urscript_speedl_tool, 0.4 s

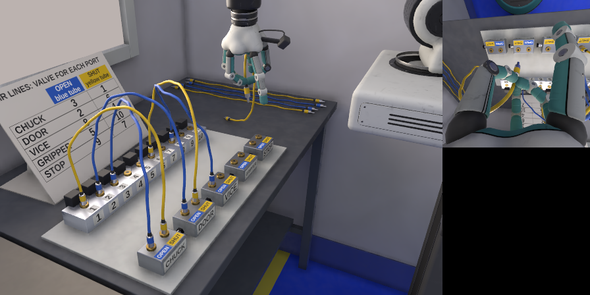R 57 322 926, 4 99 10, -100 5 -8, 0, tips 0 -9 134, 90 -29 145, 5 3 131, -5 8 132, -89 -29 145. Base. Camera 1442, 0 47 88, 100 1 0

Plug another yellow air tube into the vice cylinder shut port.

speedl(in_tool([0.102, 0.063, 0.211, 0.15, -0.20, 0.42]), a=5)
rq_move(255)
set_thumb([0.000, 0.000, 0.000])
set_index([0.000, 0.000, 0.000])
set_middle([0.000, 0.000, 0.000])
set_ring([0.000, 0.000, 0.000])
set_little([0.000, 0.000, 0.000])
set_base([0.000, 0.000, 0.000])
